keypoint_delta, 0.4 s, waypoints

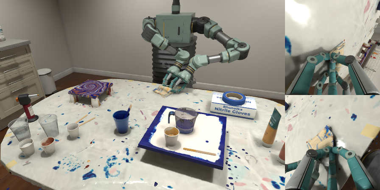R 134 565 1194, -56 72 -41, 23 62 75, 1, tips 0 -9 146, 5 5 147, -8 4 146. L 179 564 1120, -66 71 -26, -29 -56 -78, 10, tips 0 2 145, 4 -11 145, -21 -12 147. Camera 1336, -2 47 88, 100 4 0

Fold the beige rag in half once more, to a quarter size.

R501499500493485480505517518t500523485i472482475m528484477 L508500504495490486505510514t500480486i477523479m500500500
